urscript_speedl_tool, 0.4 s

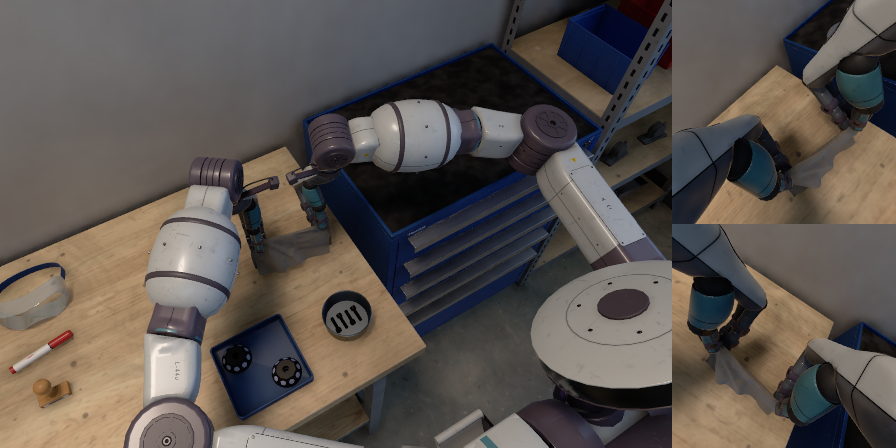R -73 934 668, 16 91 -38, -51 41 75, 0, tips 21 45 154, 31 61 154, 5 59 153. L -207 934 609, 17 91 -39, 21 -42 -88, 0, tips 20 -49 153, 30 -65 156, 6 -62 153. Camera 1032, -3 82 57, 100 3 0

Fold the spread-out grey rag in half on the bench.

speedl(in_tool([-0.015, 0.086, -0.014, 0.00, 0.00, 0.00]), a=5) # right
rq_move(254) # right
set_thumb([0.000, 0.000, 0.000]) # right
set_index([0.000, 0.000, 0.000]) # right
set_middle([0.000, 0.000, 0.000]) # right
speedl(in_tool([-0.014, -0.085, -0.014, 0.00, 0.00, 0.00]), a=5) # left
rq_move(255) # left
set_thumb([0.000, 0.000, 0.000]) # left
set_index([0.000, 0.000, 0.000]) # left
set_middle([0.000, 0.000, 0.000]) # left
